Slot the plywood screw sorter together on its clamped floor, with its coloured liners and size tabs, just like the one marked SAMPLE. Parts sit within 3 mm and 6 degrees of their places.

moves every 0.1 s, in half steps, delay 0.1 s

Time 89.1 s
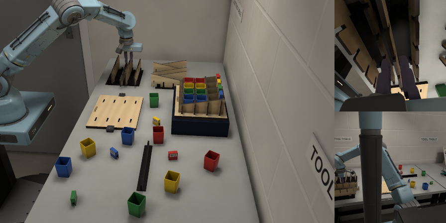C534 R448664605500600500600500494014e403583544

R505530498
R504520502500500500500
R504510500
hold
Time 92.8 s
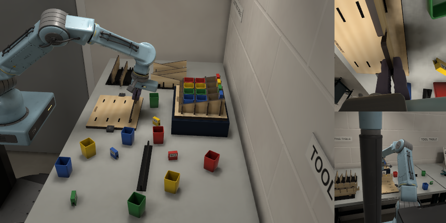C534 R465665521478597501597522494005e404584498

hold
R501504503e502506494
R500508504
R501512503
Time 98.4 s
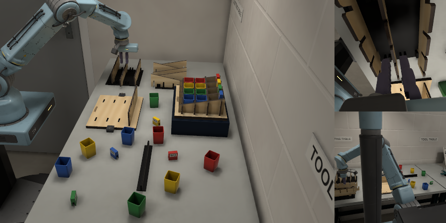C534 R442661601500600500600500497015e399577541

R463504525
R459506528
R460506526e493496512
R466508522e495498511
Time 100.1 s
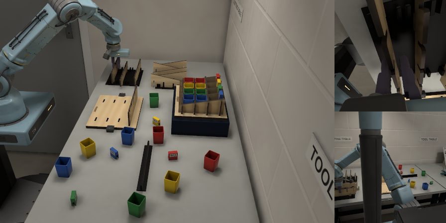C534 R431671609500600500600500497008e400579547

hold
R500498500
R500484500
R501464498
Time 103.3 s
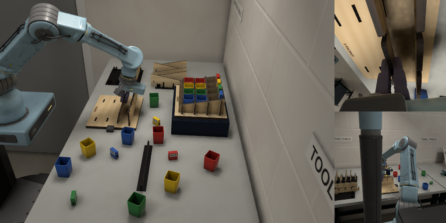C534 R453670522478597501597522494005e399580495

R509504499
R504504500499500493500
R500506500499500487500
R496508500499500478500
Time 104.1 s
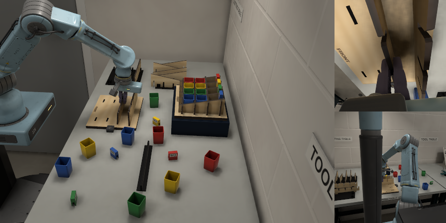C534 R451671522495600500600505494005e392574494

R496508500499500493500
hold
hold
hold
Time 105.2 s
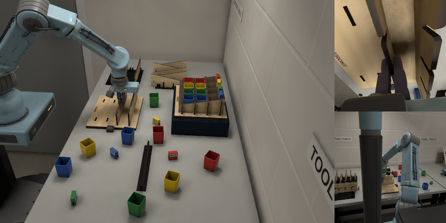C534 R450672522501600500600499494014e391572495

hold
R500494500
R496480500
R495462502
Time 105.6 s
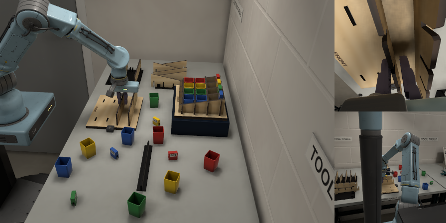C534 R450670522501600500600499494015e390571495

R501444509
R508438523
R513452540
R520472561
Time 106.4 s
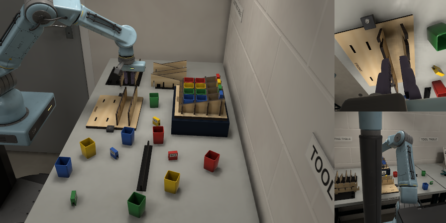C534 R458659548500600500600500494015e395572510

R538512619e555546569
R538514619500500500500e552550572
R537514616e547552579
R535512611e539554582
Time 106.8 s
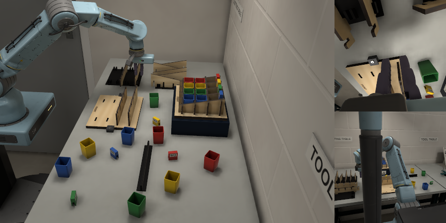C534 R466661574500600500600500494015e406583526

R534512604e532556581
R528510586e526550572
R520506561
R513504536
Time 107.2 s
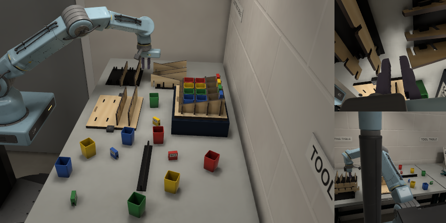C534 R472663593500600500600500494015e412593542

R506502516
hold
hold
R491502505
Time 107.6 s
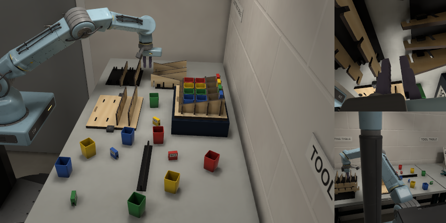C534 R473664595500600500600500494015e412595544

R482504512
R471504522
R464506528
R459506530
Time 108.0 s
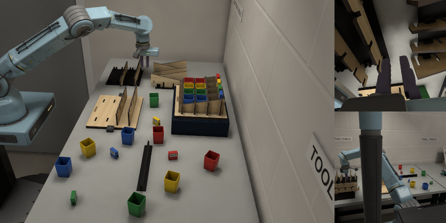C534 R467665600500600500600500494015e410592545

R459506528
R468508523
R478510516
R490520509
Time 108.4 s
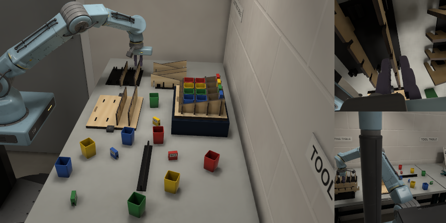C534 R460666605500600500600500494015e408590547

R497530503
R503534499
R504530500
R504522500
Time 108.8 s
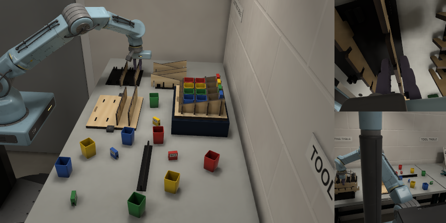C534 R460673605500600500600500494015e410593547

R504510500
R503502499
hold
hold
R500500500500500500485
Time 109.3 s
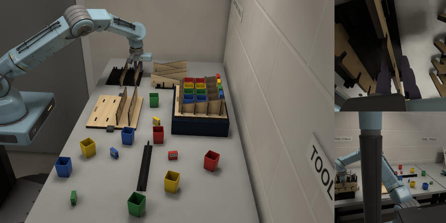C534 R460674605500600500600500494015e411594547

hold
hold
hold
hold
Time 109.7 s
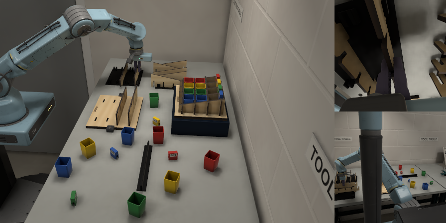C534 R460674605500600500600500494006e411594547

hold
R500490500
R500474500
R499452497
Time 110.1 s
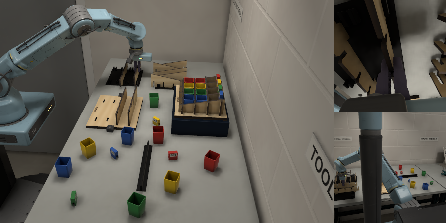C534 R460673605500600500600500494005e410593547

R499434493
R495430481499500502500e485470480
R491440466500500504500
R486458442499500506500
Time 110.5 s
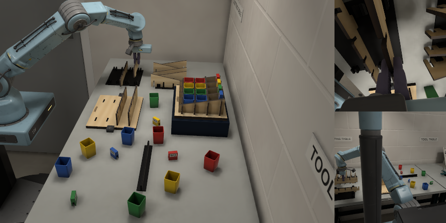C534 R460659602500600500600500494005e406586543

R478478419499500506500
R475492402501500507500
R471498390502500510500
R470502387500500511500
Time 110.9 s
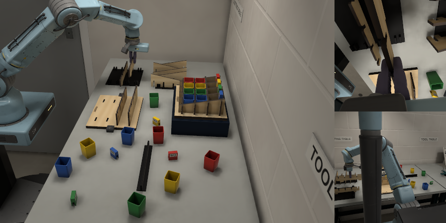C534 R455655583495600500600505494005e401577528

R470504383500500511500
R470504387501500509500
R469504384501500509500e469478426
R469502384501500509500
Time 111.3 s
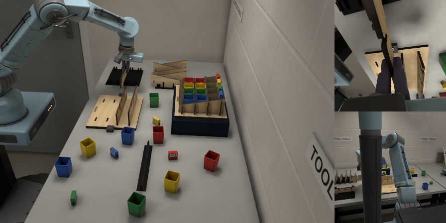C534 R448656558488599501599512494005e394571512

R470504383500500511500
R472510394500500511500
R477518407501500509500
R482532425
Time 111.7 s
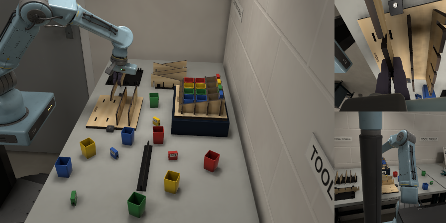C534 R442658534480598501598520494005e388569500

R486548446500500504500
R492552468
R496546485
R498528495
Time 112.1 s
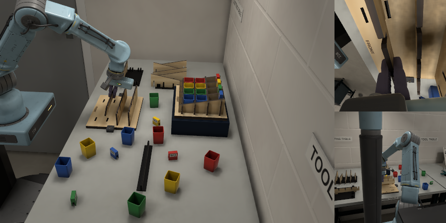C534 R440668524478597502597522494005e391572495

R500512500
hold
hold
hold
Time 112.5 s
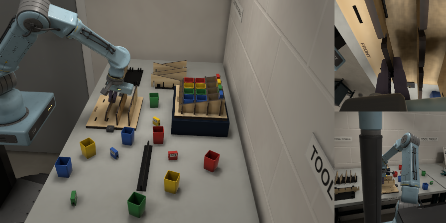C534 R440670523478598501597522494005e391573495

R500504500
R500510500
R500512500
R500512500
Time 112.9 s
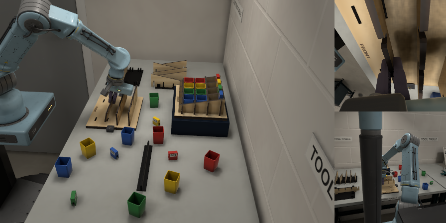C534 R440672523478597501597522494005e392574495

R503508499
R507504499
R509504499
R509504499
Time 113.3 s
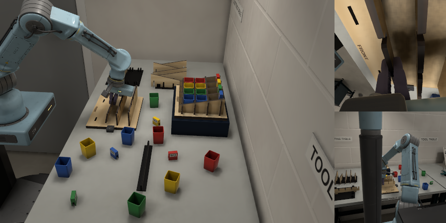C534 R440673523477597501597523494005e393575495

R506506501499500493500
R502508501500500485500
R498508499499500478500
R496508500500500476500
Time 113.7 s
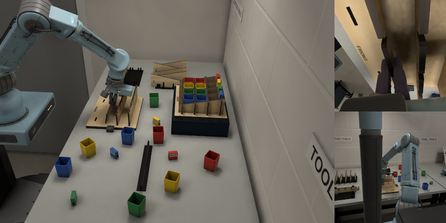C534 R440673523484599501599516494005e391572495

R496510500500500476500
R494510499498500480500
R496508500499500487500
R497506501499500493500
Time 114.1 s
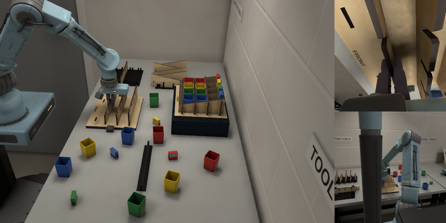C534 R438675523499600500600501494005e386568496

R497504501
hold
hold
R500500500500500500500
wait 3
R500500500500500500510
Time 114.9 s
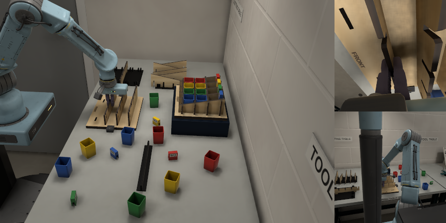C534 R438675523501600500600499494005e386568497

R500500500500500500509
hold
hold
R500494500
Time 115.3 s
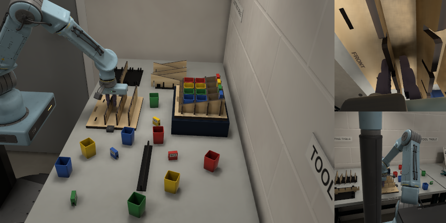C534 R438675523501600500600499494015e386568497

R496480500
R495462502
R499444508
R505440518
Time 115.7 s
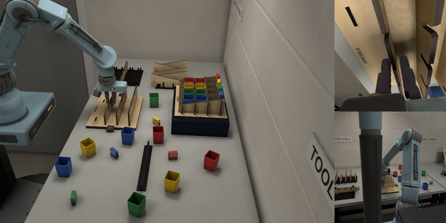C534 R438669524501600500600499494015e381564498

R510450533
R514468554
R521488577
R526502596
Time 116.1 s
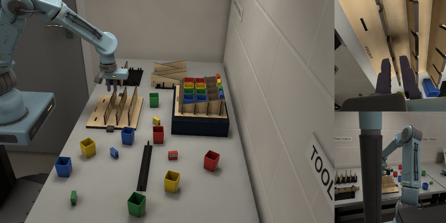C534 R440660533501600500600499494015e381563503

R529510609499498502500
R530510613
R531512614
R530512613
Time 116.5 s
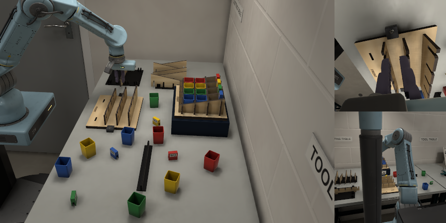C534 R446662556500600500600500495015e393569516

R531514614e551544563
R530512611
R527510599501498498500
R522508581
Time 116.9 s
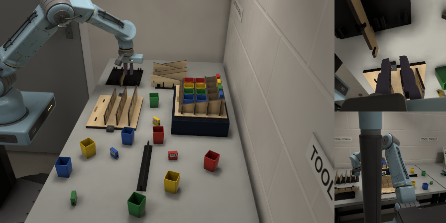C534 R453664581500600500600500495015e402578530

R516506559
R510504533500500500500
R504502515
hold
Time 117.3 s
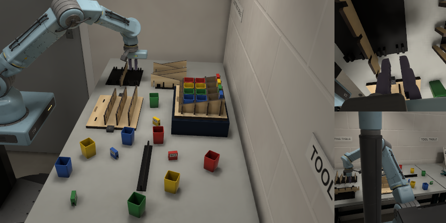C534 R456665592500600500600500496015e405583537

hold
R491500505
R482502512
R470504520
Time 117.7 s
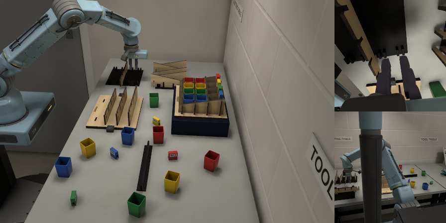C534 R454666593500600500600500496015e404582538

R463506525
R459506528
R459506528
R466506522
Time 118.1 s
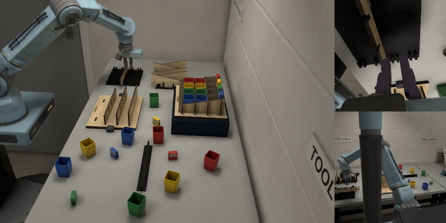C534 R446667598500600500600500496015e402580541

R478510515
R491520507
R497532501
R502534501
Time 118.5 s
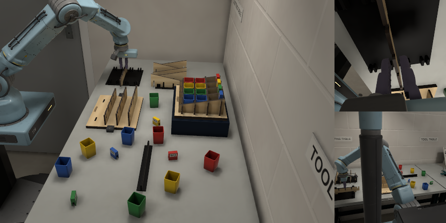C534 R442670601500600500600500496015e402581543

R504528500
R504520500
R504512500
hold
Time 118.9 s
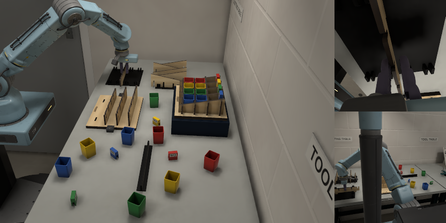C534 R443676601500600500600500496015e404583543

hold
hold
R500500500500500500485
hold
hold
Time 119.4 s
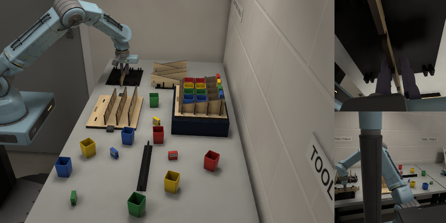C534 R443676601500600500600500496008e404583543

hold
hold
hold
R500488500
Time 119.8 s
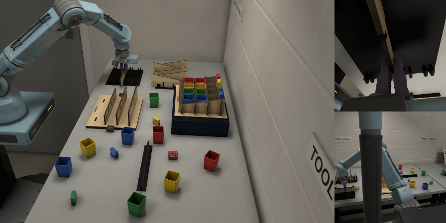C534 R443676601500600500600500496005e404583543

R501470498
R499452493e487480484
R496438483499500502500
R492444464500502504500
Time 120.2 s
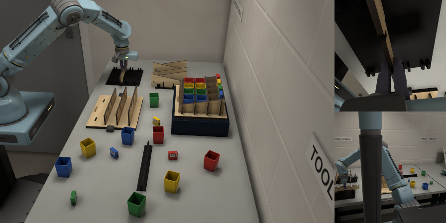C534 R443668600500600500600500496005e401579540

R486462442500502504500
R483484414501500507500
R477500392500500511500
R475508380500500511500
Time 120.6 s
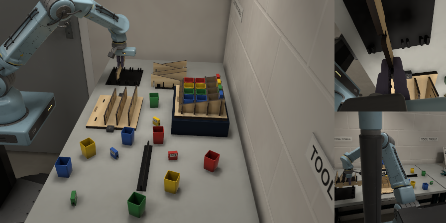C534 R440662585496600500600504495005e396571528

R473510375502500512500
R473512375502500512500
R472512373500502511500e472486423
R471510374500502511500
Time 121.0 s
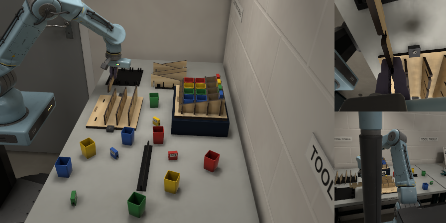C534 R434664558488599501599512495005e390567511

R474510373500500511500
R477514386500500511500
R479520402501500509500
R484526430499500506500
